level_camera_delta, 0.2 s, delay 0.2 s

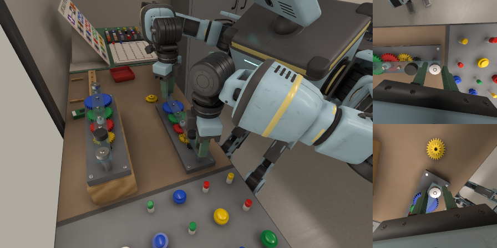R -48 378 598, 0 100 0, 43 1 90, 36. L 58 378 339, 0 100 0, 13 0 -99, 35. Base. Camera 458, 3 66 75, 100 -5 0

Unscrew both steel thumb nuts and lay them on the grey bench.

R500500500500526500478 L500500500500526500478
